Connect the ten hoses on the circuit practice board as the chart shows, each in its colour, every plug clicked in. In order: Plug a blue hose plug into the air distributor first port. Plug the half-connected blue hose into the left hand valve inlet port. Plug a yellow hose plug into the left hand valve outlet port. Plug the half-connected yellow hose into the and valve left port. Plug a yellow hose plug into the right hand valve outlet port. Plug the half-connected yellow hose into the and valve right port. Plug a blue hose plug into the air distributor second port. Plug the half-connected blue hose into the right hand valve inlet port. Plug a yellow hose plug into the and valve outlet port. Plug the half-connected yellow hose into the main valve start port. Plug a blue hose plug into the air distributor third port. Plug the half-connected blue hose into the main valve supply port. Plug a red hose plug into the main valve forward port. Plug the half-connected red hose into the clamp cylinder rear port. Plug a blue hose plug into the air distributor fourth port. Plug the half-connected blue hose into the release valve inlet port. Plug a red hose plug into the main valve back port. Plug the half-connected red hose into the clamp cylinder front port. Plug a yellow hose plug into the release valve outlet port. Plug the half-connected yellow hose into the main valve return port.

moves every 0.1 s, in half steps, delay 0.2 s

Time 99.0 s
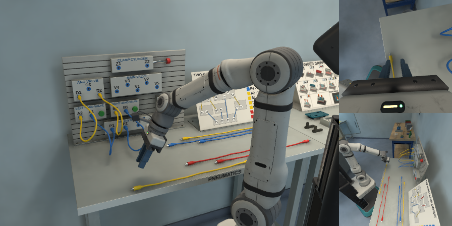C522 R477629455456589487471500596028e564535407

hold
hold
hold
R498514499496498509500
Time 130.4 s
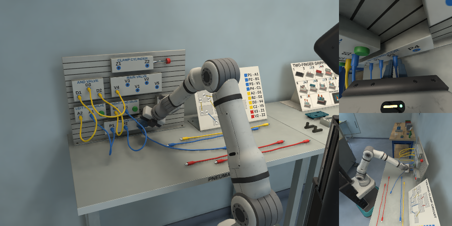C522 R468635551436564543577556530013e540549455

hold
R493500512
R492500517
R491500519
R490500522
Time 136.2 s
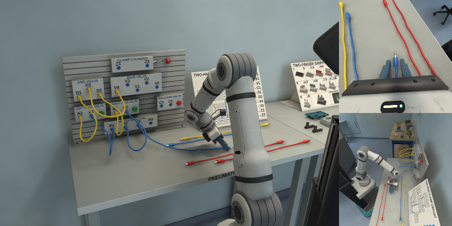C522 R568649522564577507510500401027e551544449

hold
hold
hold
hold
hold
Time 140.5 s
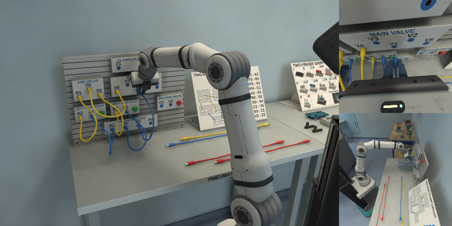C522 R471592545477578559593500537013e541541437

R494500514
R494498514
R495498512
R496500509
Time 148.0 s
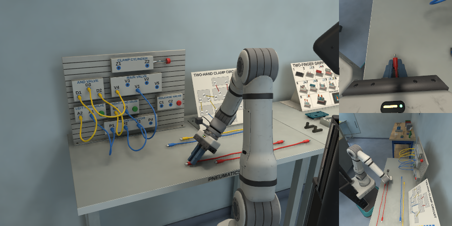C522 R524647490441577475461501592012e562539436

R438412524500542494500
R429406528500552494500
R423402530501556496500
R421400531501558498500
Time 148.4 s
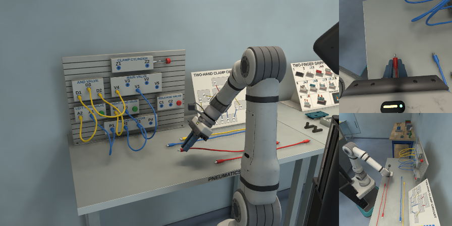C522 R515632493440579488481501598012e561536423

R420404533502558499500
R420410533502558499500
R423418543501558502500
R426424554501558504500
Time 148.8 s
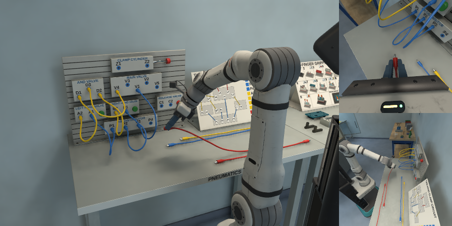C522 R498611500443581513522500597012e563535410

R428436568501558504500
R430444576502558506500
R434454575504556505500
R438460567504552505500
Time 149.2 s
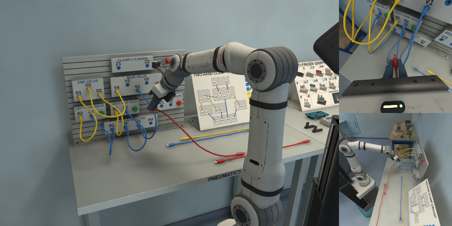C522 R483595511453580536560500580012e560535413

R446468559505544505500
R453476555505538503500
R462482550502530501500
R469490544502522501500
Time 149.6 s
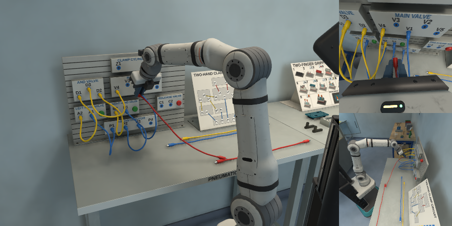C522 R469586526467578553585500552012e549537424

R479496535502512501500
R488498524
hold
R499500504
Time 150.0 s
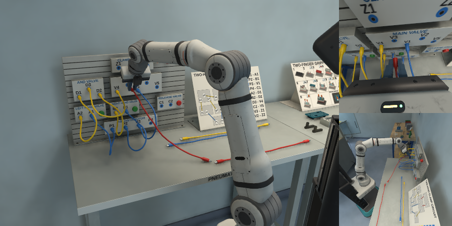C522 R462584535476577559593500537012e540540433

R500500500
hold
hold
R499500498500502500500
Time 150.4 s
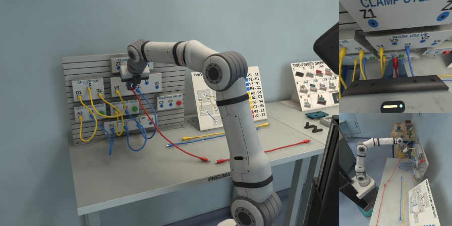C522 R462584537476577560593500537012e539541434

R499500502
R496498514
R494498524
R491498526
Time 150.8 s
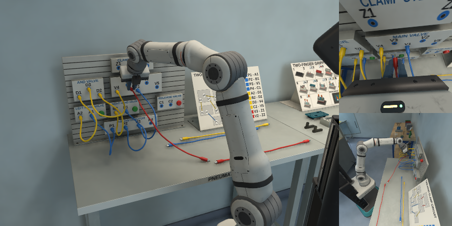C522 R461584537476577560593500537012e539541434

R492498523
R493500521
R495500518
R494500514
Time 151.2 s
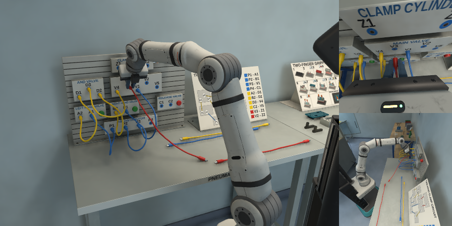C522 R460584542476577560593500537012e536543438

R496498514
R495500512
R495500512
hold
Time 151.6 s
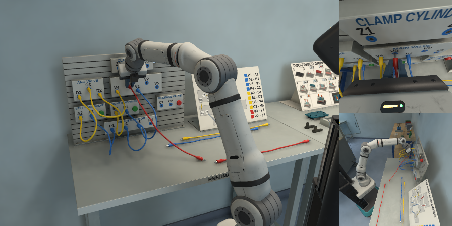C522 R459584545476577560593500537012e534545441

hold
hold
hold
R498502507
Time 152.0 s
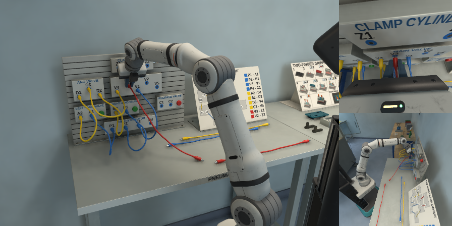C522 R458584547476577560593500537012e533546442

R496502509
R496502514
R494502516
R493502519
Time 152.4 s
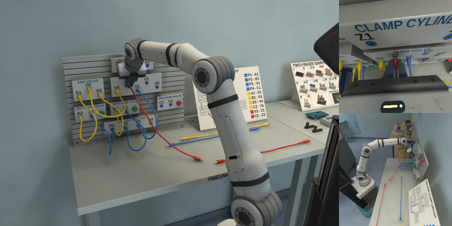C522 R458583547476577559593500537012e533546443

R493502519
hold
hold
hold
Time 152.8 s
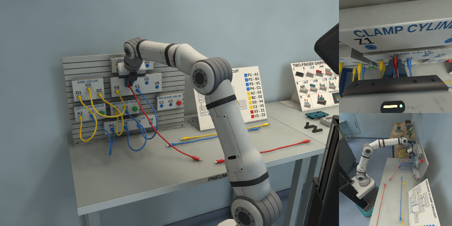C522 R457583548477578559593500536012e532547445

hold
hold
hold
R498502509
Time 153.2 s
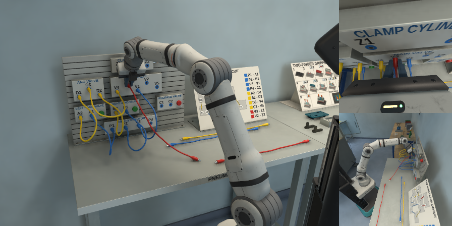C522 R457583548477578558593500536012e531547445

R499502502504500501515
hold
hold
R500500500
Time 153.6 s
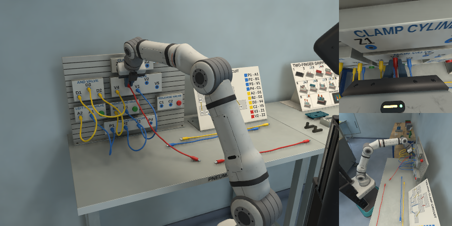C522 R457583548477577559593500536014e532547444

R503498497
R509486487500504500500
R520474476498510501500
R542478463494526500500
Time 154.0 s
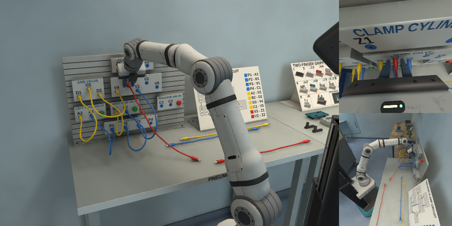C522 R457584549477577560593500536027e532547444

R564490455489542499500
R576504452485556498500
R581516450483564499500
R583528454484568501500
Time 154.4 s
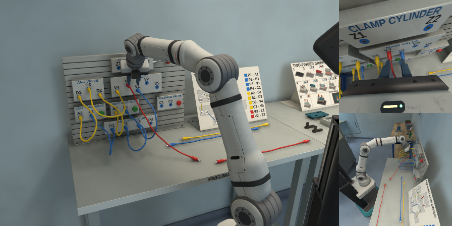C522 R465580542487579560598501519027e536543438

R583534454484570502500
R577540455485570504500
R571546457485570506500
R567550456488570508500
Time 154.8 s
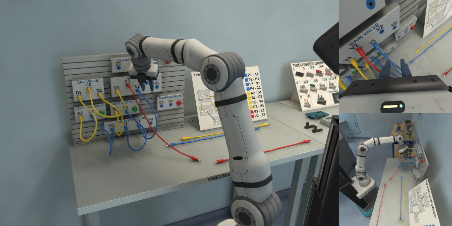C522 R483585532513586550596502472027e538542435

R567552456488570508500
R562554455490570507500
R558558456490570509500
R556560457493570510500
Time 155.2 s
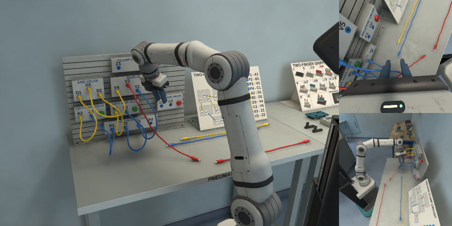C522 R497595523529591531570502429027e541541434

R557560459495568512500
R557562459497568511500
R555564459497568511500
R551560461499564511500
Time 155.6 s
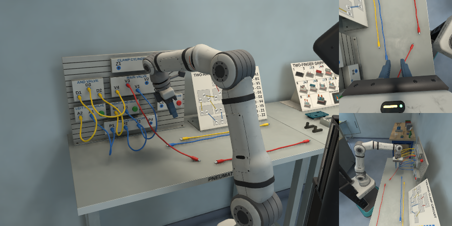C522 R509608514532594510526502403027e545540433

R547556462501560510500
R542548465500552508500
R538542473502544508500
R529536479502536506500
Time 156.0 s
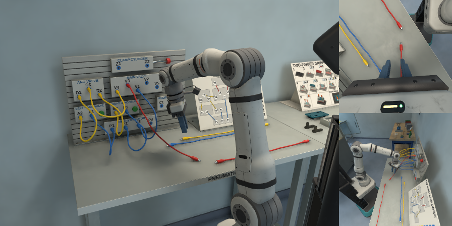C522 R521621505526597496478501402027e550538430

R522528481501530504500
R513522488501522502500
R508514492501514502500
R505506495
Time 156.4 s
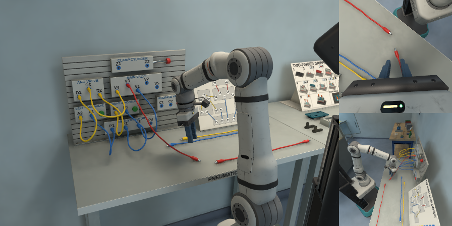C522 R527629500519598490452500412027e554537428

hold
hold
hold
R501504498501492496500
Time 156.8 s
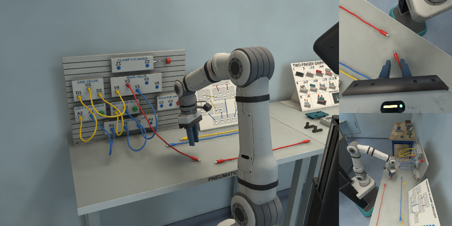C522 R528631499518598489446500416027e554537428

R505510495500482492500
R507516490499472490500
R509520489499464488500
R507520490498462486500
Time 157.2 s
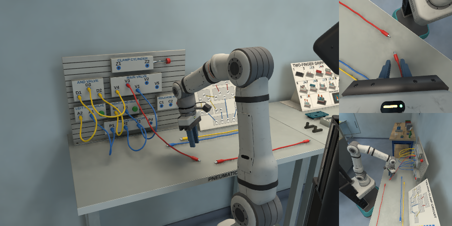C522 R529632498522597491454502411027e554537428

R504518493499462484500
R500518500499466484500
R497518503498470484500
R496526507498476486500
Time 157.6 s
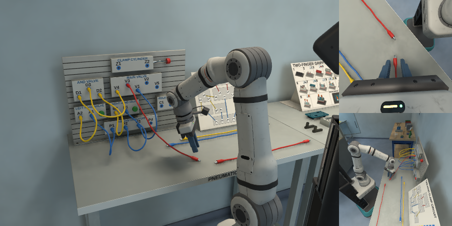C522 R530636496534594498480505402027e552537427

R495534505499482488500
R499538502500490492500
R501536502
R502526499
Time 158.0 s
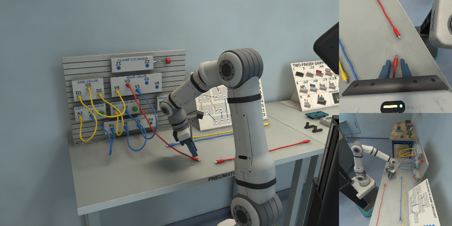C522 R529643497543590503497505400027e548538431

R502518499501500502473
R500508500
R500502500
hold
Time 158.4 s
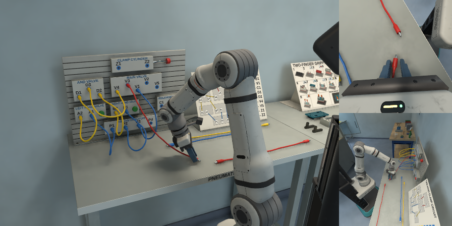C522 R530648497544590503497505400021e546540433

hold
hold
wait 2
R494480502500496500500
R485460506499492498500
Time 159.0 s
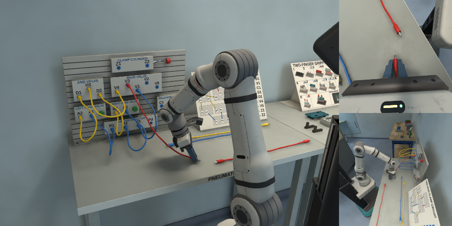C522 R530648497543590503497505400013e546540434

R471438514499484498500
R457426523499476498500
R443410527501466498500
R435400527501458496500
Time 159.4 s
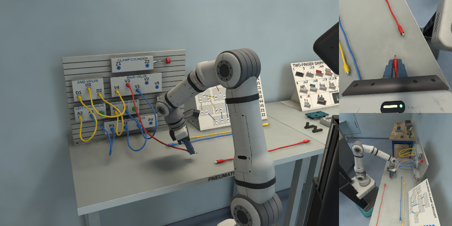C522 R525638500544590507506505400013e547539431

R428398531500450494500
R424402534500446494500
R428410531503444495500
R435418527503442495500
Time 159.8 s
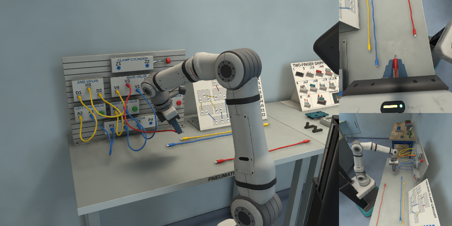C522 R509615507541588524543504410013e545538427

R441426525503442495500
R443434527503442495500
R441438527505442495500
R437440528507442496500
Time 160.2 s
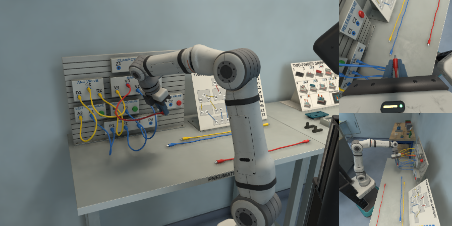C522 R497600511532586539573503431013e545538426

R432440530507442496500
R426436531507442496500
R422436533508444498500
R422436533508444498500
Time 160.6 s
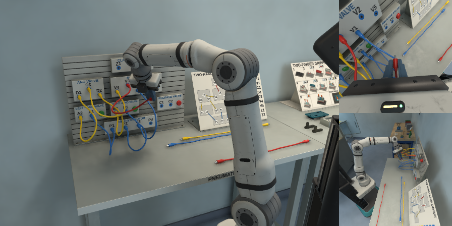C522 R483587517516583553595502468013e544538425

R428440531508446498500
R433444529508450500500
R442450529509458502500
R448456529509464502500
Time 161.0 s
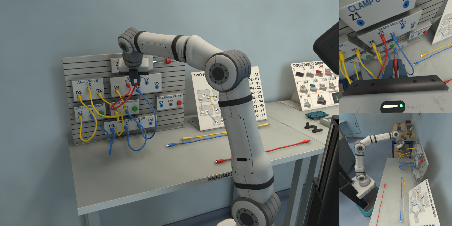C522 R467574524495580559600501508013e540539428

R457466531506470500500
R465476531504476501500
R477486527502486501500
R485494521502494501500
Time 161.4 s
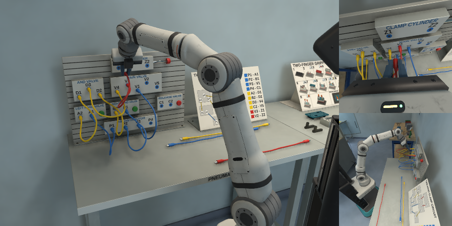C522 R457566530480578560595500532013e536542433

R493498512
hold
hold
hold
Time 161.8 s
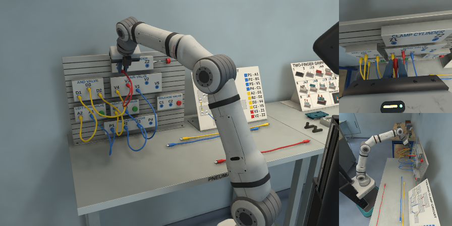C522 R454564534476577560593500537013e533544437

R494498510502500501500
R490496522505500503500
R489498526504500501500
R491498526
R492498523
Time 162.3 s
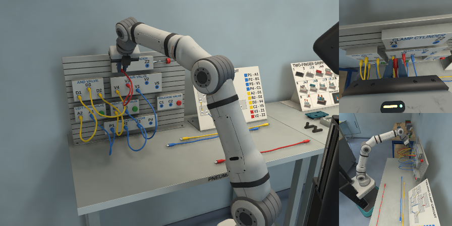C522 R452564537476575561593500537013e532545438

R493498521
R494498516
R496498514
R497500511
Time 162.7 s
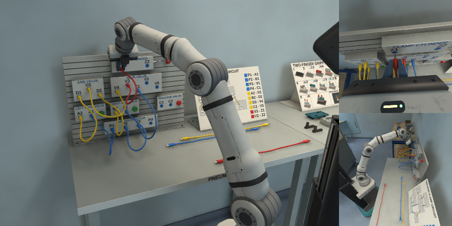C522 R451564541476575562593500537013e529547442

R496498509
R497498505
hold
hold
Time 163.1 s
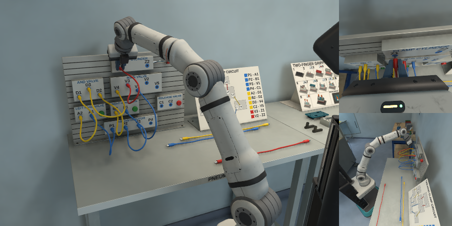C522 R450564543476575562593500537013e527549445

hold
R499500504
R496500509
R496500514
R494500516
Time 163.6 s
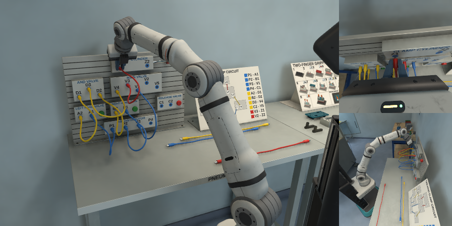C522 R450564544476575562593500537013e526549445

R494498514502500501500
R494498514
R494498514
hold
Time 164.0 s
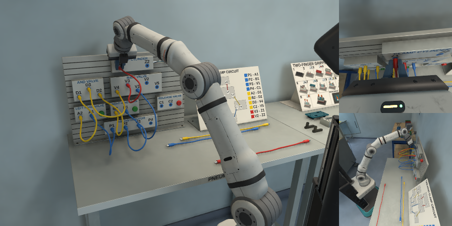C522 R449564545476575561593500537013e525551447

hold
hold
hold
hold
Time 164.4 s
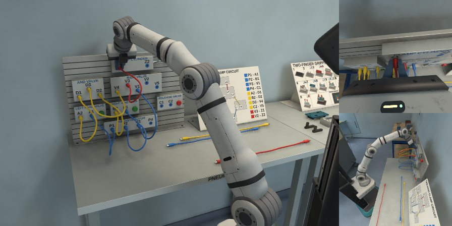C522 R449564546476575561593500537013e524552448

R498500507
R499502504502500501515
R499502504502500501514
hold
hold
